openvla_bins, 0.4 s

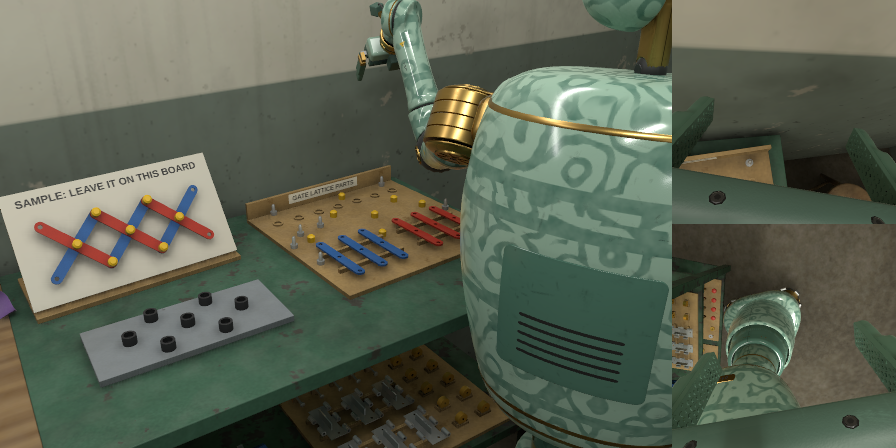R 712 -135 940, 3 91 42, 82 22 -53, 110. L 114 -364 1526, -11 29 95, 97 -20 17, 110. Base. Camera 628, -3 -91 -42

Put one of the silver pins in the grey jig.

128 128 128 128 128 128 255 117 214 127 70 119 115 255 128 128 128
